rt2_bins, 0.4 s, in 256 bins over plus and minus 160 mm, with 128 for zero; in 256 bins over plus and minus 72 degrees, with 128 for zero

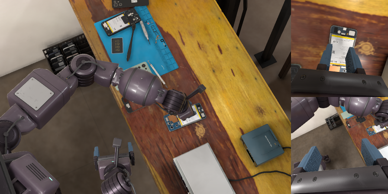R 540 22 1119, 23 77 -60, 96 -29 -1, 94. L 887 143 809, 41 -2 -91, -6 -100 0, 34. Camera 490 -422 2600, 14 36 -92, 91 -42 -3

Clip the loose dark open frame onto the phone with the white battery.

0 128 128 128 128 128 128 0 85 176 147 128 132 130 43
